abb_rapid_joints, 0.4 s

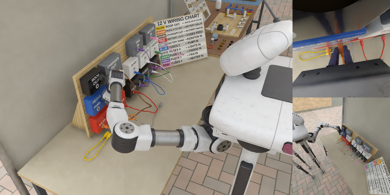R joints -45 103 86 102 93 69 116, 828 -106 196, 43 -18 -88, 0 -98 20, 16. Torso joints 662. Base. Camera 116 751 1051, 39 -69 -61, -88 -46 -4
MoveAbsJ [-44.8,103.1,85.8,102.2,93.0,68.7,116.2], vmax, fine, tool0;
g_MoveTo 15.7;
Set_torso [661.9];
Set_base [0.0,0.0,0.0];

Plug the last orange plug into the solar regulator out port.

MoveAbsJ [-44.5,103.0,86.0,101.3,93.7,68.2,116.3], vmax, fine, tool0;
g_MoveTo 0.0;
